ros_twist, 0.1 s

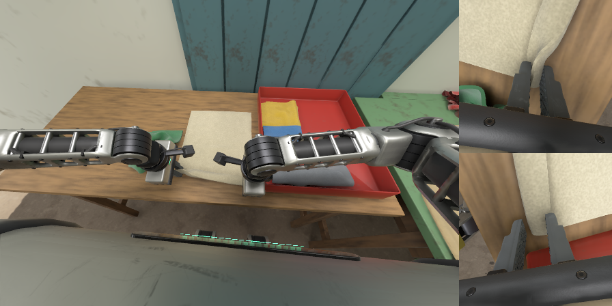R 288 -35 825, 15 3 -99, 99 3 15, 24. L 307 190 817, 21 -10 -97, -98 -4 -21, 12. Base. Head 5 58. Camera 109 6 1270, 53 5 -85, 9 -100 0

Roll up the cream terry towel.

right_twist: {linear: {x: 0.011, y: 0.000, z: -0.002}, angular: {x: 0.00, y: 0.21, z: 0.01}}
right_gripper: {position: 0.024}
left_twist: {linear: {x: 0.000, y: 0.000, z: 0.000}, angular: {x: 0.00, y: 0.00, z: 0.00}}
left_gripper: {position: 0.010}
cmd_vel: {linear: {x: 0.000, y: 0.000}, angular: {z: 0.00}}
head: {pan: 0.00, tilt: 0.00}
